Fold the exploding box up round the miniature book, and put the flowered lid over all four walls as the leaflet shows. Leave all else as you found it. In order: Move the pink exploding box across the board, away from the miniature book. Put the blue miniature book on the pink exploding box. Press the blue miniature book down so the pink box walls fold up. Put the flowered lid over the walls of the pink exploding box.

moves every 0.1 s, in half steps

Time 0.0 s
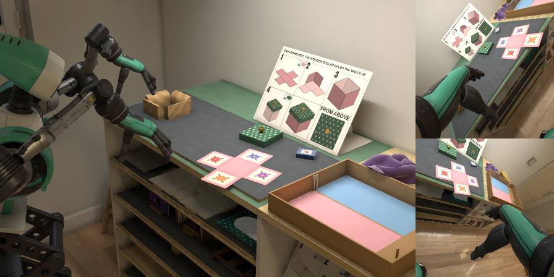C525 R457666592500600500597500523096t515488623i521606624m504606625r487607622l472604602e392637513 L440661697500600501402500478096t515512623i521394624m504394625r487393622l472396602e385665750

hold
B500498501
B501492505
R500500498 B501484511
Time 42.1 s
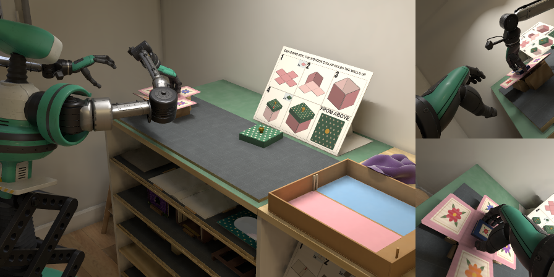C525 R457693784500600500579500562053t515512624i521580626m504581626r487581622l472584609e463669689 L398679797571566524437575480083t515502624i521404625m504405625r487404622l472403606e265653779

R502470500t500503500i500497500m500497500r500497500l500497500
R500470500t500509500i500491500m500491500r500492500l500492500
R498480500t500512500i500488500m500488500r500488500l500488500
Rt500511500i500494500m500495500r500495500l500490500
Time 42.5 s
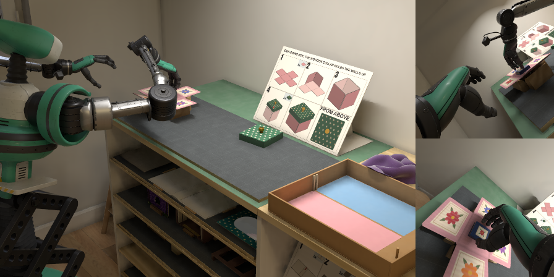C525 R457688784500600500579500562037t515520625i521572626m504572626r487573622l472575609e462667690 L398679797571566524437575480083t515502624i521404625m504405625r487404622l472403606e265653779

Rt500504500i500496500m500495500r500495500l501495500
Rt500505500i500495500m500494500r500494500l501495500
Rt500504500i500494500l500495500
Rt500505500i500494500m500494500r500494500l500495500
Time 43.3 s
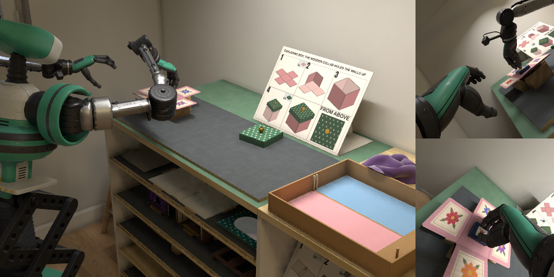C525 R458688784500600500579500562014t515532625i521561626m504561626r487562622l472564609e462667690 L398679797571566524437575480083t515502624i521404625m504405625r487404622l472403606e265653779

R500500500
hold
R500502500
hold
R500506500
R500510500
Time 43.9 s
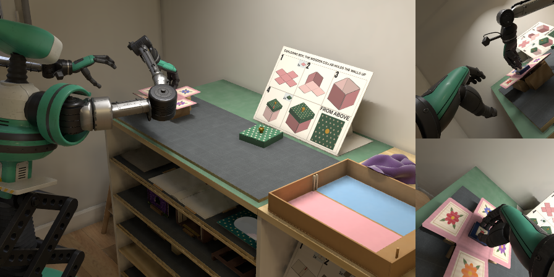C525 R458689784500600500579500562014t515532625i521561626m504561626r487562622l472564609e462667690 L398679797571566524437575480083t515502624i521404625m504405625r487404622l472403606e265653779

R500516498
R500520498
R500524498i499500500
R500526498
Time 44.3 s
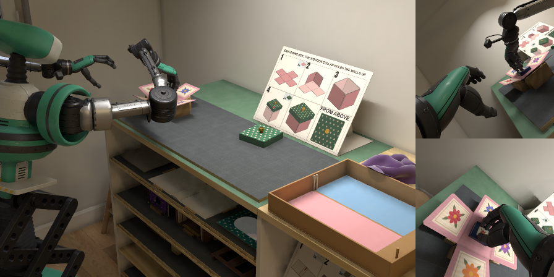C525 R458692784500600501579500562014t515532625i521561626m504561626r487562622l472564609e463669690 L398679797571566524437575480083t515502624i521404625m504405625r487404622l472403606e265653779

R500526498e502502494
R500530498
R500534498
R502534500498500500500i500500499m500500499
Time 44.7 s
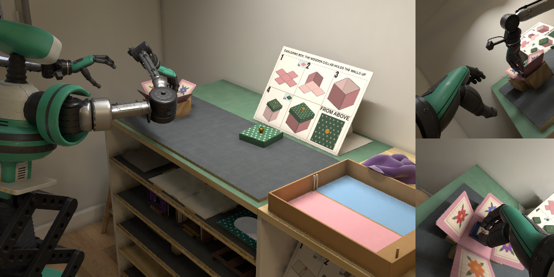C525 R457694784500600501579499562014t515533624i521562626m504561626r487562622l472564609e463669688 L398679797571566524437575480083t515502624i521404625m504405625r487404622l472403606e265653779

R502534500
R502538500t500499500
R504540502
R506540502t501498501i500501501m500501501
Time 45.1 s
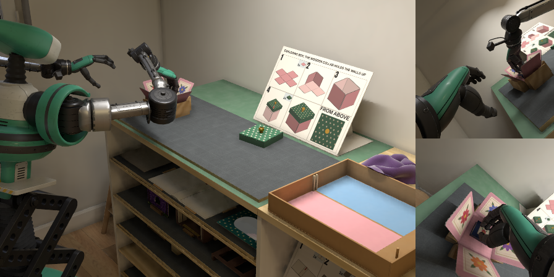C525 R457695783500600502579499562012t515534623i521561625m504561624r487562622l472564609e463669688 L398679796571566524437575480083t515502624i521404625m504405625r487404622l472403606e265653779

R506538502t501505499i500498500m500499500
R502528500t502512497i500496499m500498500
R502530500t502516495i500494498m500497499
Rt502514496i500494498
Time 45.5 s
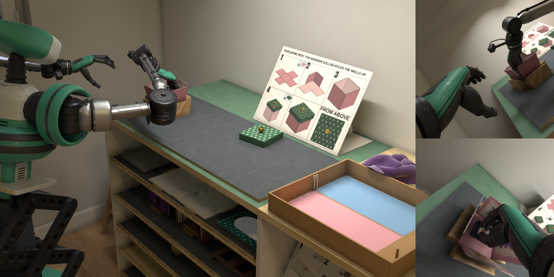C525 R457697783500600501578499562006t515538623i521557624m504559624r487562622l472564609e463670688 L398679796571566524437575480083t515502624i521404625m504405625r487404622l472403606e265653779

Rt502508498i500498500m500499500
Rt499488504i500507503m500504503
Rm500506503
Ri500506502m500507504
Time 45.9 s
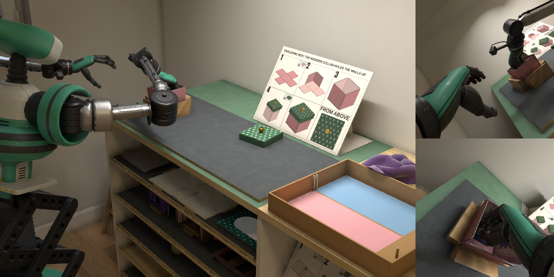C525 R458699784500600501579499562007t515537624i521560625m504558624r487562622l472564609e463671688 L398679797571566524437575480083t515502624i521404625m504405625r487404622l472403606e265653779

R500508498t500494501m500506503
R500514500m500506503
R502518500i500499499
R500520500t500501500m499506502
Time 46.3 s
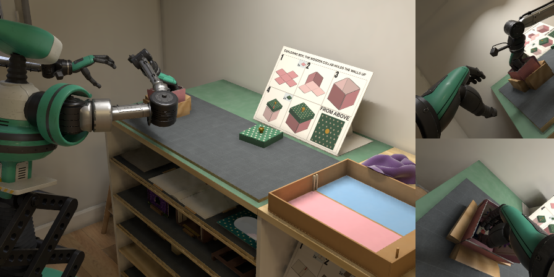C525 R457701784500600500579499562015t515531624i521562626m504561626r487562622l472564609e463671688 L398679797571566524437575480083t515502624i521404625m504405625r487404622l472403606e265653779

R500522500t500501500
R500524500
R500520500
Rm500503501
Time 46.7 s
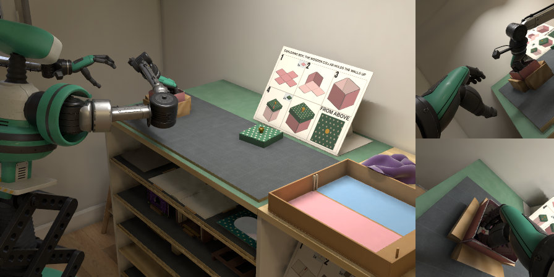C525 R457704783501600501579499562015t515533624i521561625m503563626r487562622l472564609e463673687 L398679797571566524437575480083t515502624i521404625m504405625r487404622l472403606e265653779

Rm500502501
hold
Rm501501501
R500492500
R500460500
